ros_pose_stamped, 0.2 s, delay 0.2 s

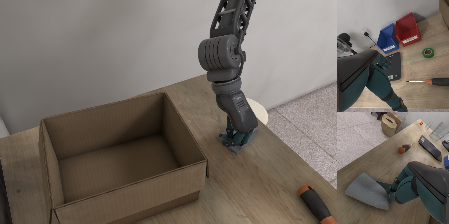R 354 -398 29, -3 -11 -99, 25 96 -12, 0, tips 15 39 125, 21 50 125, 5 49 125, -12 47 122. L 385 -54 224, 0 0 -100, -100 0 0, 96, tips 15 12 123, 21 -106 124, 4 -106 125, -13 -107 122. Base. Camera 844 -250 554, -59 -43 -68, -62 78 5
right_pose: {position: {x: 0.3535, y: -0.3975, z: 0.0287}, orientation: {x: -0.125, y: -0.990, z: 0.058, w: 0.008}}
right_gripper: {position: 0.0000}
right_thumb: {thumb_x: 0.0153, thumb_y: 0.0386, thumb_z: 0.1253}
right_index: {index_x: 0.0214, index_y: 0.0497, index_z: 0.1253}
right_middle: {middle_x: 0.0046, middle_y: 0.0492, middle_z: 0.1250}
right_ring: {ring_x: -0.0124, ring_y: 0.0473, ring_z: 0.1220}
left_pose: {position: {x: 0.3851, y: -0.0540, z: 0.2240}, orientation: {x: -0.707, y: 0.707, z: 0.000, w: 0.000}}
left_gripper: {position: 0.0960}
left_thumb: {thumb_x: 0.0150, thumb_y: 0.0120, thumb_z: 0.1231}
left_index: {index_x: 0.0211, index_y: -0.1056, index_z: 0.1242}
left_middle: {middle_x: 0.0040, middle_y: -0.1062, middle_z: 0.1253}
left_ring: {ring_x: -0.0126, ring_y: -0.1069, ring_z: 0.1215}
base: {forward: 0.0000, left: 0.0000, turn_left: 0.000}

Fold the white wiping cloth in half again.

right_pose: {position: {x: 0.3550, y: -0.3887, z: 0.0264}, orientation: {x: -0.095, y: -0.992, z: 0.087, w: 0.010}}
right_thumb: {thumb_x: 0.0165, thumb_y: 0.0578, thumb_z: 0.1186}
right_index: {index_x: 0.0204, index_y: 0.0402, index_z: 0.1216}
right_middle: {middle_x: 0.0047, middle_y: 0.0453, middle_z: 0.1230}
right_ring: {ring_x: -0.0124, ring_y: 0.0472, ring_z: 0.1220}
base: {forward: 0.0001, left: 0.0001, turn_left: 0.000}
